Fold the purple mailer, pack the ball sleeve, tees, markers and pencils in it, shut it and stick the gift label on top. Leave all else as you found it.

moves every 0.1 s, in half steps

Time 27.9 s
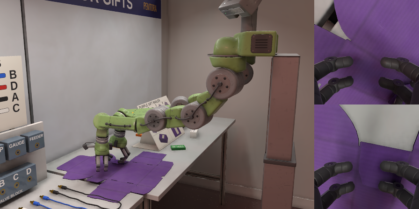C511 R441657638482598508597519483040t518472631i518528630m482526630r482472630e528580623 L429653606490598518478480596040t518528630i518472630m482471631r482528630e501578556

Rm500502501
hold
hold
R505454504502490501500 L485494458
R505408506502482501500m500502501 L468494418
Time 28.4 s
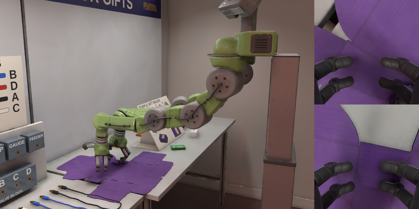C511 R442654638482598507597519486040t518472631i518528630m482528631r482472630e529580623 L427653603490598517478481596040t518528630i518472630m482472631r482528630e500578555

R501394502 L461492399
R500414494 L463496399
R498456487501498498500m500499500 L464510410
R494500486m500499500 L472526427
R497546491 L483520458
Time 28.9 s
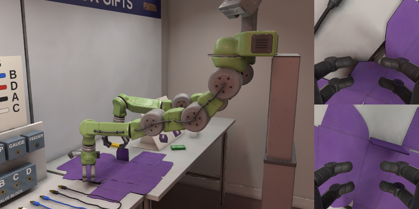C511 R441639637482598507598519492040t518472631i518528630m482528631r482472630e529576622 L418655579491598518478480596040t518528630i518472630m482472631r482528630e496579543

R499574496 L496508486
R504582499 L504512501
R504572499 L507522506
R504552499 L509518511
R504532499 L512506516
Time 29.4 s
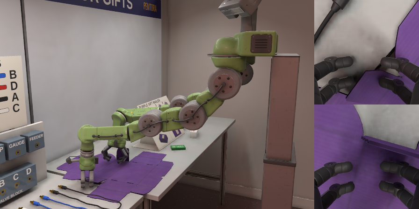C511 R440658636482598507598518492040t518472631i518528630m482528631r482472630e527578622 L417660578490598518478481596040t518528630i518472630m482472631r482528630e495579543

R504512501 L515498521
R506502502499500502500 L515494521
Rm500501500 L511480518
L510462515
Re496498501 L513452520e505482510
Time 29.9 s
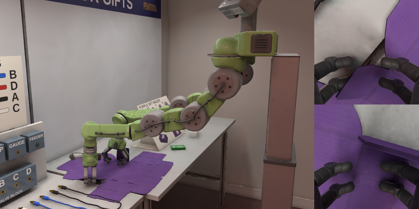C511 R440659636482598506598519492040t518472631i518528630m482527630r482472630e527579622 L419656583490598518478481596040t518528630i518472630m482472631r482528630e497580545

L516448530
Rm500502501 L520450539m500501499
R504500499 L524460547500496500500
L523472549500478500500
L521486548501458498500
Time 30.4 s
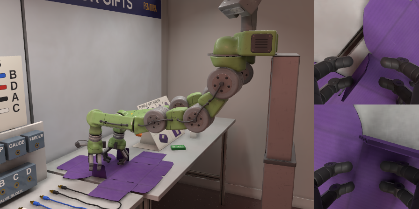C511 R440659636482598506598519492040t518472631i518528630m482528630r482472630e527579622 L423646593489598517472480594040t518528630i518472630m482471631r482528630e501577550

L519500547501446498500m500502499
L519510543500440500500
Rm500501501 L520524537500440500500m500502499
L520536531500442500500
L515548525500454500500
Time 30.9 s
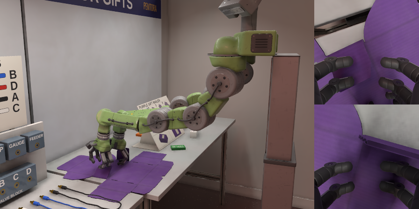C511 R440659636482598506598519492040t518472631i518528630m482528630r482472630e527579622 L428650604483598509429481567040t518528630i518472630m482473630r482528630e504580557

L513550519500466500500
Rm500502501 L510532509500480500500
R504494501m500502502 L506504502
R507462506 L500460492501500502500m500499501
R509426511 L497422482501502502500m500499501
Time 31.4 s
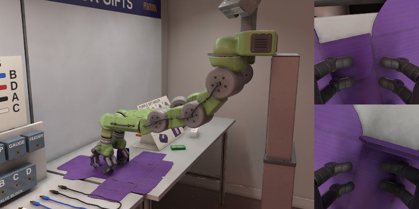C511 R441657637482598506598519492040t518472631i518528630m482529632r482472630e528580622 L429654606481598506419481555040t518528630i518472630m482473630r482528630e504581559

R513398514m500499499 L507404469501508502500m500499501
R520394516501498502500 L524406455503518505500m500499501
R545420517502490507500 L546434436505534510500
R572454517502482513500 L567460422507548512500e576570427
R595482518505476518500 L580476413507554512500e583576422
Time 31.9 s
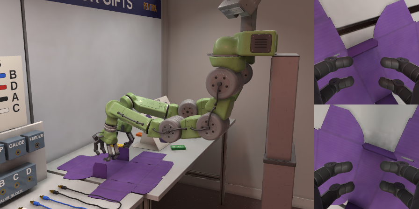C511 R447637641477597506597523497040t518472631i518528630m482529631r482472630e541586623 L435636596477596514431474567040t518528630i518472630m482472631r482528630e518589546

R609492520506472521500 L585480410506556514500
R619498521506470523500e636570492 L584496408502550509500
R625502522508468523500e637566486 L582520407494540498500
R621504521506466521500 L577538408488530490500
R620508519506466514500 L573550407485526487500
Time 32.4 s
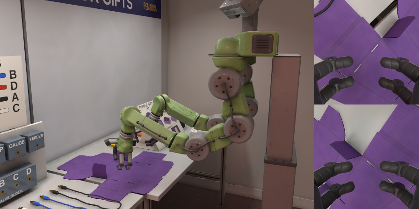C511 R479635647454589501586544526040t518472631i518528630m482528631r482472630e577604620 L459637570480595524469470590040t518528630i518472630m482472631r482528630e540600529

R614522509504466495500 L566556417485520487500
R606538494503466470500 L554560430487516488500
R589552489502470457500 L537564453490510491500
R569562487502476457500 L517566478
R545564490503484470500 L506548495
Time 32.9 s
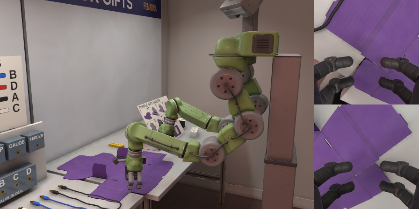C511 R504644647471596494582528549040t518472631i518528630m482528631r482472630e588603617 L471651555490598518478480595040t518528630i518472630m482472631r482528630e551603524

R520560496 L502520501
R506542500
R504518499
hold
hold
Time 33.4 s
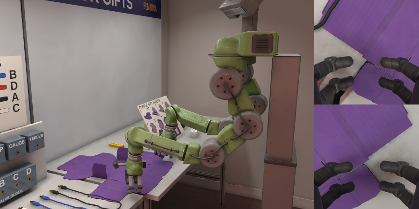C511 R508655646481598494582520553040t518472631i518528630m482528631r482472630e589605617 L471655555491598518478481596040t518528630i518472630m482472631r482528630e551604524

L501500498
hold
hold
L500500500
hold
hold
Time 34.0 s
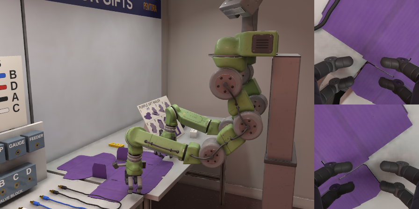C511 R508655646481598494582520553040t518472631i518528630m482528631r482472630e589605617 L471656555491598518478481596040t518528630i518472630m482472631r482528630e551604524

R500502500 L502500499
R501512498 L505508497
R499520498501498498500 L509518498
R499522498 L508522500
R501518498 L505518504
